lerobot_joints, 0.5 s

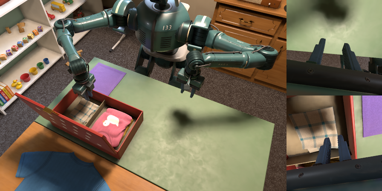R joints 95 43 -92 93 -86 91 144, 495 -205 80, -1 0 -100, -100 7 1, 17. L joints 114 67 -99 131 106 -94 52, 327 248 131, 0 0 -100, -20 -98 0, 39. Torso joints 284. Base. Camera 996 314 946, -56 -25 -79, -39 92 -1
{"right_j1.pos": 95.3, "right_j2.pos": 42.7, "right_j3.pos": -92.2, "right_j4.pos": 93.2, "right_j5.pos": -85.6, "right_j6.pos": 91.3, "right_j7.pos": 144.2, "right_grip.pos": 15, "left_j1.pos": 114.5, "left_j2.pos": 66.9, "left_j3.pos": -99.4, "left_j4.pos": 131.1, "left_j5.pos": 105.9, "left_j6.pos": -94.1, "left_j7.pos": 52.4, "left_grip.pos": 35, "t1.pos": 284.1, "forward.pos": 0.0, "left.pos": 0.0, "turn_left.pos": 0.0}

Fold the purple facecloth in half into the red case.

{"right_j1.pos": 99.7, "right_j2.pos": 42.7, "right_j3.pos": -89.5, "right_j4.pos": 92.5, "right_j5.pos": -82.1, "right_j6.pos": 96.9, "right_j7.pos": 142.3, "right_grip.pos": 15, "left_j1.pos": 114.5, "left_j2.pos": 66.9, "left_j3.pos": -99.4, "left_j4.pos": 131.1, "left_j5.pos": 105.9, "left_j6.pos": -94.1, "left_j7.pos": 52.4, "left_grip.pos": 35, "t1.pos": 284.2, "forward.pos": 0.0, "left.pos": 0.0, "turn_left.pos": 0.0}
